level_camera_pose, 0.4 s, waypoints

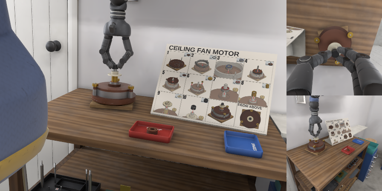R -101 176 1120, 0 100 0, -97 0 24, 13, tips 0 -19 175, 15 17 178, -15 16 178. Base. Camera 350, 2 26 96, 100 -7 0
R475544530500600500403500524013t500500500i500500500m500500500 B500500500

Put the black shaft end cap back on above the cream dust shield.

R475547530500600500403500524000t500521491i500483493m500484493 B500501500
